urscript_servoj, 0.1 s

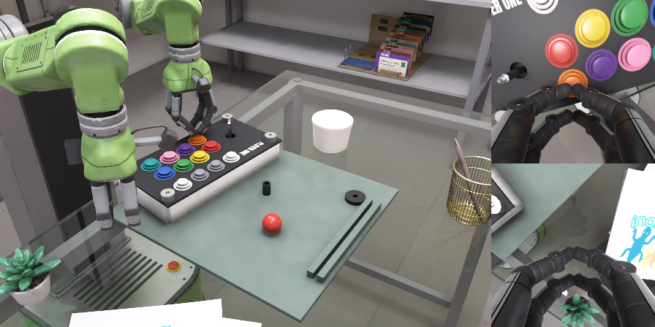R joints 9 -26 85 49 55 -143 90, 461 -261 113, -3 -2 -100, 73 -68 -1, 0, tips 18 -5 147, 18 6 147, -18 6 146, -18 -4 146. L joints -29 -47 76 81 124 142 -147, 336 58 78, 0 0 -100, -50 -86 0, 0, tips 18 5 147, 18 -9 147, -18 -7 148, -18 7 148. Torso joints 667. Base. Camera 912 -600 551, -47 69 -55, 84 55 -2
servoj([0.1508, -0.4463, 1.4911, 0.8611, 0.9583, -2.4983, 1.5755]) # right
rq_move(255) # right
set_thumb([0.018, -0.005, 0.147]) # right
set_index([0.018, 0.006, 0.147]) # right
set_middle([-0.018, 0.006, 0.146]) # right
set_ring([-0.018, -0.004, 0.146]) # right
servoj([-0.5051, -0.8140, 1.3221, 1.4148, 2.1644, 2.4843, -2.5679]) # left
rq_move(255) # left
set_thumb([0.018, 0.005, 0.147]) # left
set_index([0.018, -0.009, 0.147]) # left
set_middle([-0.018, -0.007, 0.148]) # left
set_ring([-0.018, 0.007, 0.148]) # left
set_torso([0.667])
set_base([0.000, 0.000, 0.0000])

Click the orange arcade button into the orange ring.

servoj([0.1509, -0.4419, 1.4885, 0.8582, 0.9579, -2.4976, 1.5748]) # right
set_thumb([0.018, 0.006, 0.142]) # right
set_index([0.018, -0.008, 0.140]) # right
set_middle([-0.018, -0.006, 0.140]) # right
set_ring([-0.018, 0.009, 0.140]) # right
servoj([-0.5034, -0.7977, 1.2997, 1.4113, 2.1781, 2.4672, -2.5568]) # left
set_thumb([0.018, 0.003, 0.146]) # left
set_index([0.018, -0.007, 0.146]) # left
set_middle([-0.018, -0.003, 0.146]) # left
set_ring([-0.018, 0.003, 0.146]) # left
set_base([0.000, 0.000, -0.0001])
